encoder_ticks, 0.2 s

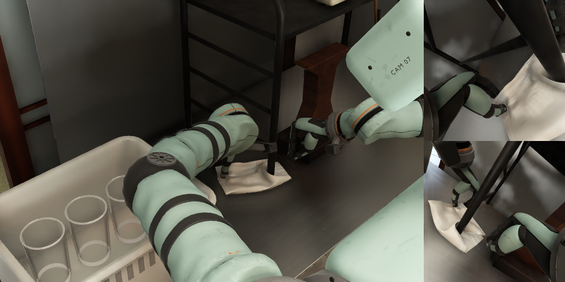R joints 19 71 -27 129 39 -63 89, 478 -275 890, 28 19 -94, 96 -7 27, 0, tips 11 33 103, 16 41 105, 5 36 58. L joints 94 8 -89 60 70 -57 74, 569 -157 864, 7 2 -100, -86 51 -5, 25, tips 13 -21 104, 17 -58 105, 4 -58 105. Torso joints 231. Camera -101 474 1604, 60 -54 -59, -67 -74 -1
2265,2855,1746,3512,2496,1334,3062,0,11,33,103,16,41,105,5,36,58,3119,2136,1033,2735,2840,1405,2887,25,13,-21,104,17,-58,105,4,-58,105,231

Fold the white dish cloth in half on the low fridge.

2266,2855,1746,3512,2496,1334,3062,0,12,36,102,16,42,104,5,36,58,3114,2140,1041,2730,2864,1413,2858,15,13,-25,104,17,-53,105,4,-53,105,230
